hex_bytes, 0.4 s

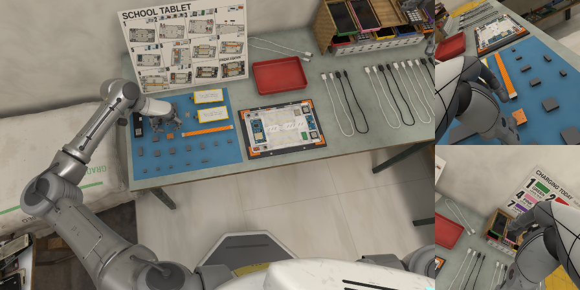R 429 490 460, 0 100 0, -6 0 100, 104, tips 9 -10 133, 25 112 135, 7 113 135, -11 113 131. L -184 918 410, 9 97 -23, -98 5 -18, 13, tips 16 -30 122, 18 -72 124, 7 -47 80, -11 -44 71. Base. Camera 956, -1 93 36, 100 1 0

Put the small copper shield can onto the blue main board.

80080080080080080000080080080080080080080080080080080080081E80591D800800800DF7800800800800800800800800800800800800800800800
